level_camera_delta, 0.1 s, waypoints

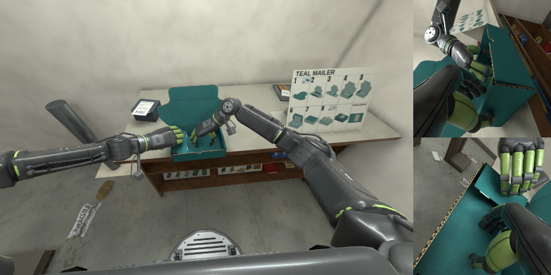R -11 513 409, -1 100 0, -99 -1 -11, 51, tips 15 15 123, 21 80 125, 4 82 125, -13 83 122, -28 85 109. L -138 469 392, 14 73 67, -95 29 -11, 37, tips 16 -21 125, 20 -72 125, 4 -73 125, -13 -73 122, -27 -75 109. Base. Head -4 49. Camera 1350, 0 75 66, 100 0 0

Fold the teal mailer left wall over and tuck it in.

R503510499500500499503t500497500i500502500m500500500r500500500l500500500 L500507502499500510498t500500500i500501500m501501500r500499500l500500500 B500500500 E497499
